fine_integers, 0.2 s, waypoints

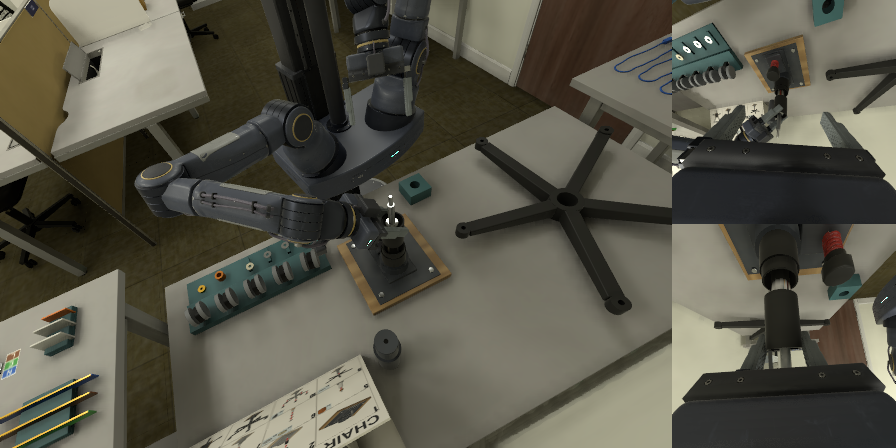R 446 -180 887, 16 76 -63, -98 20 0, 47. L 282 -70 1014, 43 -29 -85, 55 83 0, 110. Base. Camera 737 -421 1426, -56 22 -80, 57 80 -18
44580,-17982,88688,-14891,18256,7109,4662,28186,-6966,101365,7527,24946,-2192,10974,0,0,0

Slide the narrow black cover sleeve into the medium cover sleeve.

44610,-17897,86838,-15061,18454,6929,4406,28181,-6955,101364,7505,24971,-2130,10950,-20,1,-1
